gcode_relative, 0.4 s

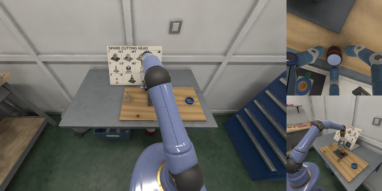R 635 91 42, 0 0 -100, 16 99 0, 42, tips 0 -28 147, 26 15 146, -25 15 147. Base. Camera 18 147 647, 66 -3 -75, -5 -100 0

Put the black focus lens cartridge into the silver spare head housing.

G91 G1 X0.0 Y0.0 Z0.0 A0.0 B0.0 C0.0 S28.2
M100 (thumb) 0.0 5.3 0.0
M100 (index) -3.7 -2.0 0.0
M100 (middle) 2.8 -2.5 0.0
